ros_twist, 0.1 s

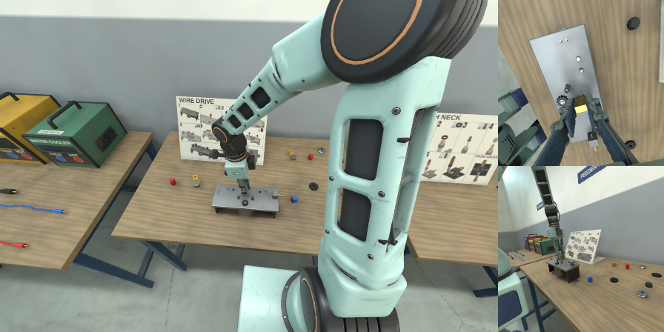R 362 190 126, 0 -14 -99, 100 1 0, 20. Base. Camera -3 143 691, 64 6 -76, 10 -100 0

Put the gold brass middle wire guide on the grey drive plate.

twist: {linear: {x: 0.002, y: 0.001, z: -0.015}, angular: {x: 0.00, y: 0.00, z: 0.00}}
gripper: {position: 0.000}
cmd_vel: {linear: {x: 0.000, y: 0.000}, angular: {z: 0.00}}
